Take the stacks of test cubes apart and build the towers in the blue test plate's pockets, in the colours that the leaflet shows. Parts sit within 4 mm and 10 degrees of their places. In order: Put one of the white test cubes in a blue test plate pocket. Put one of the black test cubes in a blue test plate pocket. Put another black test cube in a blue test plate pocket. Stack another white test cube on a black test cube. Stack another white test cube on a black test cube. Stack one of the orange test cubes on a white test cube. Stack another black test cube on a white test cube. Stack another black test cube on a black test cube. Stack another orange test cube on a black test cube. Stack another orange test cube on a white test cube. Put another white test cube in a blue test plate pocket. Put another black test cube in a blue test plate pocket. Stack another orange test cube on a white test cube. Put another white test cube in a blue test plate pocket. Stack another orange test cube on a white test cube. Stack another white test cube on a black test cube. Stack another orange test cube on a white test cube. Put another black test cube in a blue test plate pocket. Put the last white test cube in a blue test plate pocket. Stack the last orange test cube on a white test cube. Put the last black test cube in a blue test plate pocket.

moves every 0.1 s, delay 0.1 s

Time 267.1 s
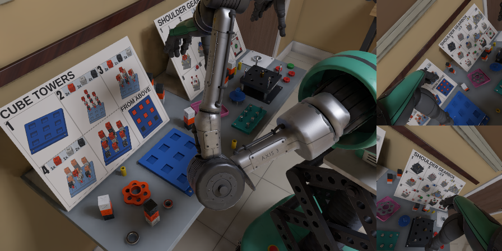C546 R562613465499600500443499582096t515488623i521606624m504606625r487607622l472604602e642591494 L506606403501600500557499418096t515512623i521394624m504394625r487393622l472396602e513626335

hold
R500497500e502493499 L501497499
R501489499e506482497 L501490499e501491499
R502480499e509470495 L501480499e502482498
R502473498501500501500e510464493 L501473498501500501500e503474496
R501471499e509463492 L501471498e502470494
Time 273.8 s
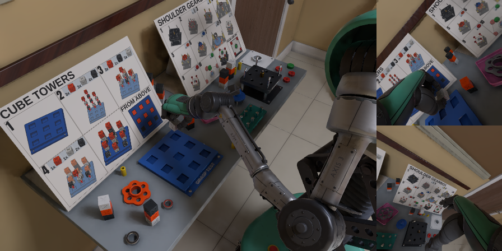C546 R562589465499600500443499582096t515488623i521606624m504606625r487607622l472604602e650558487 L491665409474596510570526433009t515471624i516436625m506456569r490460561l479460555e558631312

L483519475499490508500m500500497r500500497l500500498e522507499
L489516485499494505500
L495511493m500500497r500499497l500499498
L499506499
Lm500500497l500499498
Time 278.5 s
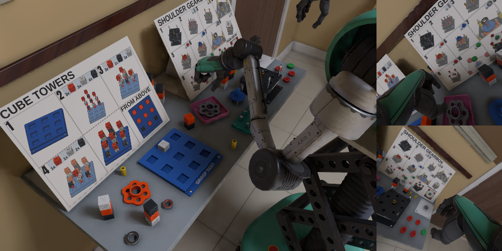C546 R604625496493599507426490567040t515519624i521574625m504574625r488575622l473577609e712579482 L521658456490599508580513442024t514481624i515426625m506457574r490460566l479461559e552646359

L531491546
L530492545501500500500e507496543
L526497539e497491534
L520502531e489489524
L512507517e489491511
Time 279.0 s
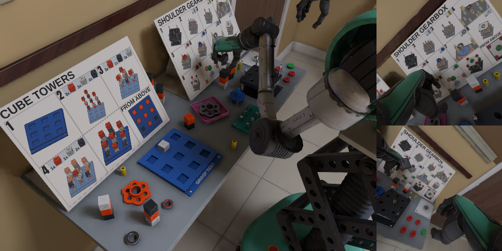C546 R604625496493599507426490567040t515519624i521574625m504574625r488575622l473577609e712580482 L535655476490599509580513442024t514481624i515426625m506457574r490460566l479461559e554644377

L505508507501501500500e492496501
L501506501e496499497
Le498500498
L500501500
hold
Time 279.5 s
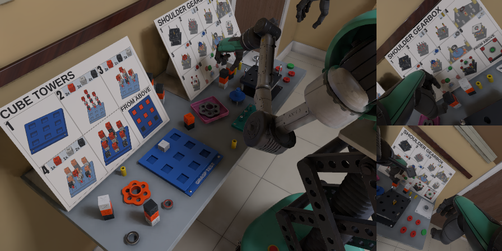C546 R604625496493599507426490567040t515519624i521574625m504574625r488575622l473577609e712580482 L537658480490599510580514441024t514481624i515426625m506457574r490460566l479461559e550641380

hold
hold
L500508501500499500500t501498500i500502500
L499516502t501496500i500504500
L500518502
L500513501t500496500i500504500
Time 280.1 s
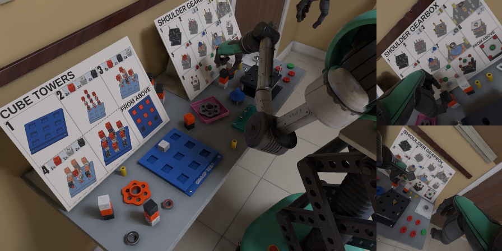C546 R604625496493599507426490567040t515519624i521574625m504574625r488575622l473577609e712580482 L537663480490599509580514442020t515478624i515429625m506457574r490460566l479461559e551642379

L500508500t500497500i500504500
L500504500t500497500i500504500
Lt500497500i500504500
L500499499t500497500i500504500
L500494498t500497500i500504500
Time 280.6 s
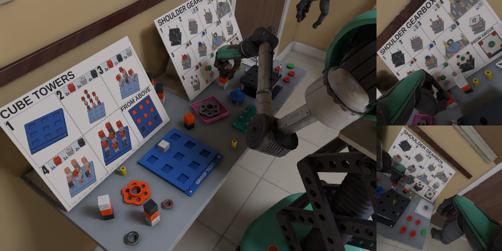C546 R604625496493599507426490567040t515519624i521574625m504574625r488575622l473577609e712580482 L537665480490599510580514442014t515474624i515433625m506457574r490460566l479461559e552643378

L499489495t500497500i500504500
L493486486500499501500t500501500i500501500
L486488473499499502500t500495499i501505499m500500499r500500499
L478492461499500503500t500490497i501510497m500500497r500500497l501499498
L472495454499501504500t501486496i502513496e481498455
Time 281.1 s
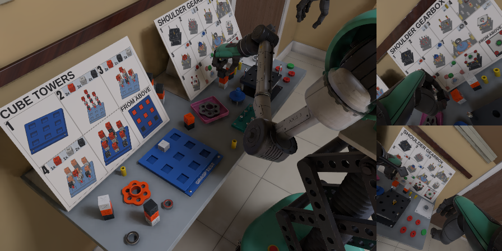C546 R604625496493599507426490567040t515519624i521574625m504574625r488575622l473577609e712580482 L533660473488599509581515443011t515473624i516436625m506457574r490460566l479461559e550643374

L469496451499500504500m500500497r500500497l501499497e480494450
L469497451499500505500t501486497i502513496m500500497r500500497
L469498451499500505500m500500497l500500498
L469499451498500506500t501487497m500500497r500500497l500500498
L469498450498500506500m500500497l500500498
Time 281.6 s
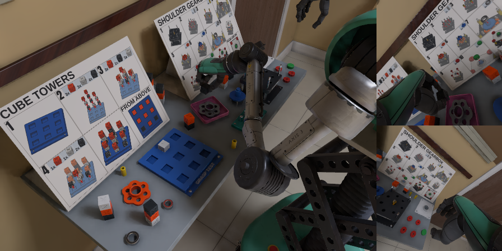C546 R604625496492599507426490567040t515519624i521574625m504574625r488575622l473577609e712580482 L514659445478597508578522442010t515471624i516437625m507457568r490460561l479460555e540637343

L469498451499501506500
L469499451499501505500m500500497r500499497l500499498e491464445
L470502452499500505500e495461450
L473509458499500505500
L478516465499500504500m500499498r500499498l500499498
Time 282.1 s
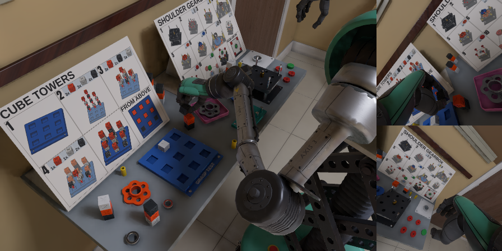C546 R604624496492599507426490567040t515519624i521574625m504574625r488575622l473577609e712579482 L498660420469595507575529441010t515471624i516437625m507457565r490459557l478459552e537620316

L485525475499500503500
L491529485
L496525493m500499499r499498499
L499516498500500501500
L500508500
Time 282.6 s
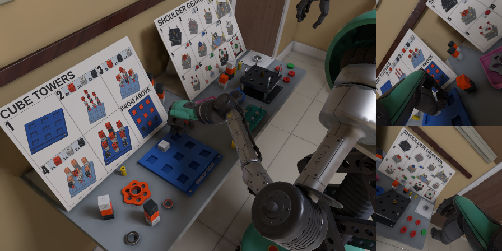C546 R604625496493599507426490567040t515519624i521574625m504574625r488575622l473577609e712580482 L494671413467594506575530441010t515471624i515437625m507455563r490457556l478458551e542619311

L500504500
hold
hold
hold
L499502501497498499500
L499504501496496498500
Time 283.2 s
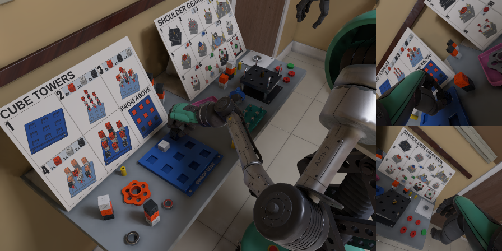C546 R604625496493599507426490567040t515519624i521574625m504574625r488575622l473577609e712580482 L494673413466594506574531441011t515471624i515437625m507455562r490457555l478458551e543621311

L499505502497497499500e494503507
L500504501e497500503
L502502500e500500501
L504501500500500499500e501501500
L502502500501500494500
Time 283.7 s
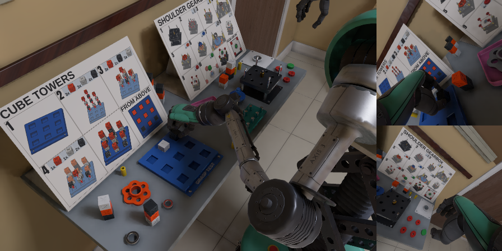C546 R604624496493599507426490567040t515519624i521574625m504574625r488575622l473577609e712579482 L494675413467594501577527442011t515471624i515437625m507455562r490457555l478458551e541622314

L497503500502500489500
L494504499502501485500
L493503498502501485500
L495501499502500489500
L497501499501500494500
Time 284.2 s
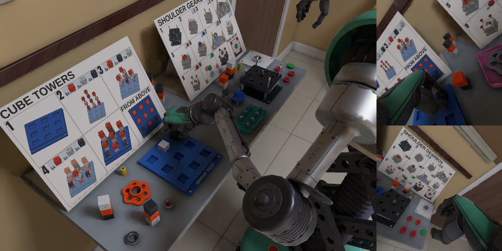C546 R604625496493599507426490567040t515519624i521574625m504574625r488575622l473577609e712580482 L493677413485599504580514442010t515471624i515437625m507455562r490457555l478458551e538618314

hold
hold
hold
L499500500t501490497i501510497
Lt500497499i500503499
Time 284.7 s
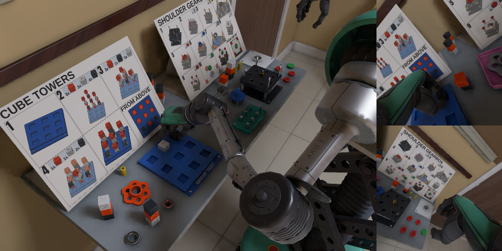C546 R604625496493599507426490567040t515519624i521574625m504574625r488575622l473577609e712580482 L493677413491599505581510442011t516471624i516437625m507455562r490457555l478458551e536617314

Lt500501500i500499500
Lt500501500i500498500
L500499499t500501500i500498500
L500497500t500502500i500498500
L501491500t500505500i500494500m500501502r500501501l500501501
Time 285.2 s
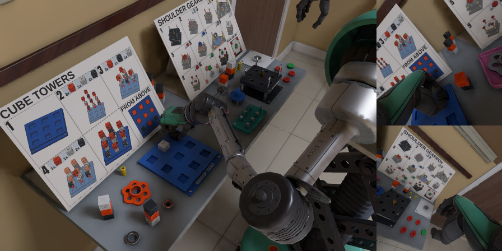C546 R604625496493599507426490567040t515519624i521574625m504574625r488575622l473577609e712580482 L492676413491599505581510442014t516474624i515434625m507455562r490457555l478458551e536617314

L502484498t500507500i500492500m500501506r500501502
L504474490r500502506l501502505
L506467480501501500500m500500506r500501504l501501504
L503467467501503499500m500500506r500502507
L498473456501504499500r500501505l501501503
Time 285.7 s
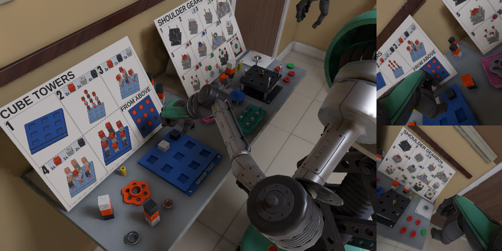C546 R604625496493599507426490567040t515519624i521574625m504574625r488575622l473577609e712580482 L494663405491599506580511441024t515481624i515426625m507456570r490459561l478460555e541610305

L492481449500504500500m499500504r500501505e547496469
L488488445500504500500r500500502l501501503e554507477
L486492444500504500500l500500502e554513485
L485494443501504501500e549515493
L486494444501504501500e542517500
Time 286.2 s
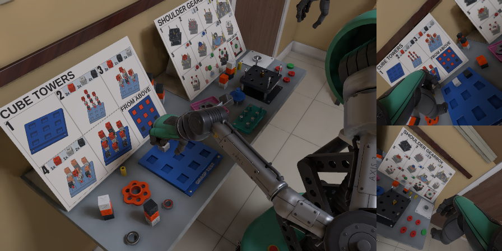C546 R604625496493599507426490567040t515519624i521574625m504574625r488575622l473577609e712579482 L489657380491599508576512436025t515481624i515426625m506456574r490460566l479461559e561611295

L486494444501504500500e534520506
L486495445501504500500e523515507
L486498446500504500500e514512507
L488501452500503500500e508512508
L491505462500502500500e504508505
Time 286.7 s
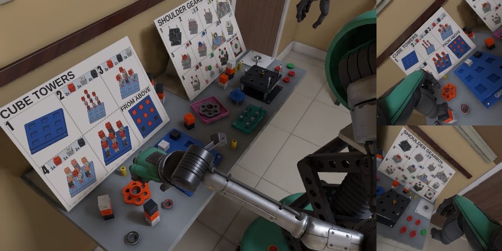C546 R604624496493599507426490567040t515519624i521574625m504574625r488575622l473577609e712579482 L481654350491599511571515431025t515481624i515426625m506456574r490460566l478461559e578621298

L494509477
L497509490
L499507498
hold
L500501500
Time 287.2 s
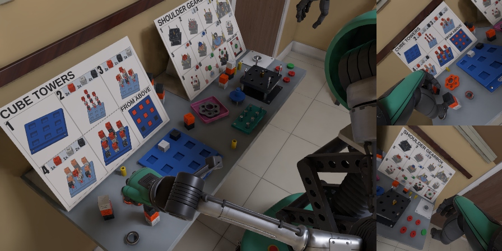C546 R604625496493599507426490567040t515519624i521574625m504574625r488575622l473577609e712580482 L479658344491599511570514430025t515481624i515426625m506456574r490460566l478461559e579622298

hold
hold
L500508500t500495500i500504500
L501516501
L501518501i500504500
L500513500t499497500i499504500
